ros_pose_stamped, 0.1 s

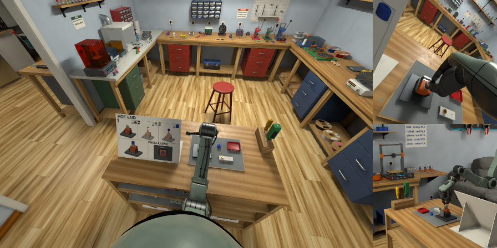R 656 -222 138, 0 0 -100, 92 -39 0, 0, tips 19 43 148, 21 71 150, 8 53 77, -13 50 69. Base. Camera 110 -14 865, 69 -12 -71, -17 -98 0
pose: {position: {x: 0.6564, y: -0.2218, z: 0.1375}, orientation: {x: -0.835, y: -0.551, z: 0.002, w: 0.000}}
gripper: {position: 0.0004}
thumb: {thumb_x: 0.0192, thumb_y: 0.0426, thumb_z: 0.1484}
index: {index_x: 0.0212, index_y: 0.0713, index_z: 0.1501}
middle: {middle_x: 0.0081, middle_y: 0.0529, middle_z: 0.0768}
ring: {ring_x: -0.0133, ring_y: 0.0500, ring_z: 0.0685}
base: {forward: 0.0000, left: 0.0000, turn_left: 0.000}

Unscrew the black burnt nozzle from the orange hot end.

pose: {position: {x: 0.6575, y: -0.2221, z: 0.1384}, orientation: {x: -0.741, y: -0.671, z: 0.002, w: 0.000}}
gripper: {position: 0.0000}
thumb: {thumb_x: 0.0202, thumb_y: 0.0506, thumb_z: 0.1454}
index: {index_x: 0.0223, index_y: 0.0633, index_z: 0.1471}
middle: {middle_x: 0.0081, middle_y: 0.0536, middle_z: 0.0759}
ring: {ring_x: -0.0133, ring_y: 0.0520, ring_z: 0.0675}
